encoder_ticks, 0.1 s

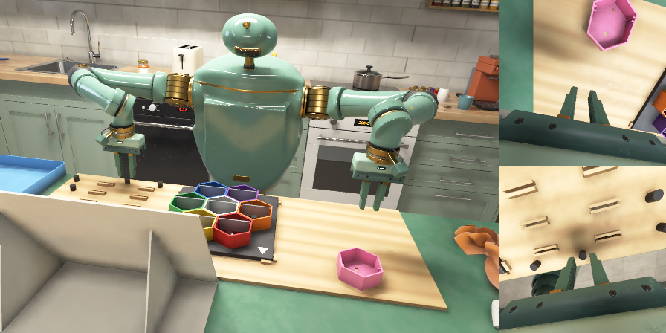R joints 132 78 -117 135 -119 104 22, 384 -323 48, 0 0 -100, 1 -100 0, 27. L joints 128 61 -107 98 138 -113 72, 525 359 116, 0 0 -100, 0 -100 0, 22. Torso joints 208. Base. Camera 1271 144 531, -90 -9 -42, -13 99 6
3548,2935,715,3579,694,3232,2295,27,3499,2743,835,3159,3624,762,2873,22,208,0,0,2048

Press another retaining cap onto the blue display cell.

3548,2934,715,3579,695,3232,2295,27,3500,2742,835,3160,3623,762,2874,22,208,0,0,2048
